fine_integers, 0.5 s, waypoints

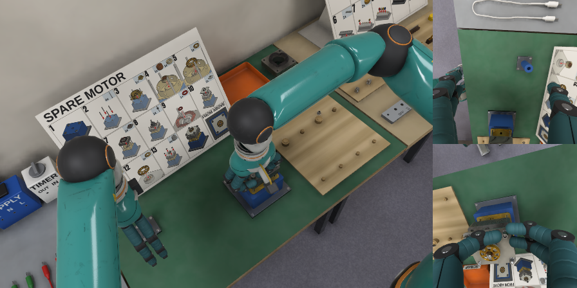R 496 -6 130, 6 -9 -99, 39 92 -6, 7, tips 0 -13 129, 12 9 129, -12 13 131. L 596 225 171, -1 0 -100, 97 -25 -1, 126, tips 0 76 146, 12 -74 147, -12 -74 147. Base. Camera 277 262 778, 44 -36 -82, -75 -65 -11
49585,-627,13027,6037,30051,-1205,699,0,-1281,12936,1152,939,12854,-1152,1316,13147,59618,22485,17125,-24828,-19185,59,12610,0,7569,14585,1152,-7408,14660,-1152,-7394,14664,0,0,0

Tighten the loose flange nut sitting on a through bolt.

49472,-913,12979,-3508,30762,-1481,0,0,-888,12946,1151,551,13068,-1151,790,13062,59591,22495,17162,-24831,-19191,51,12577,0,7558,14590,1152,-7399,14667,-1152,-7385,14672,-2,-1,0
